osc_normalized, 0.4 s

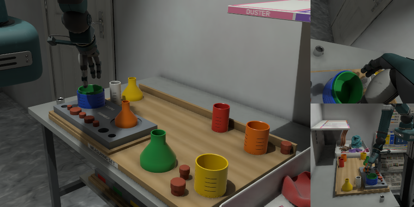R 471 363 141, 1 -2 -100, 75 66 -1, 88, tips 15 -4 125, 21 98 126, 4 99 126. Base. Camera -62 -587 477, 61 71 -37, 76 -65 1

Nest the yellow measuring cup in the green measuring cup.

[-0.008, -0.358, 0.039, 0.002, 0.000, -0.139, -0.74, 0.001, 0.030, 0.002, 0.000, -0.017, 0.002, 0.000, 0.001, -0.006, 0.000, 0.000, 0.000]
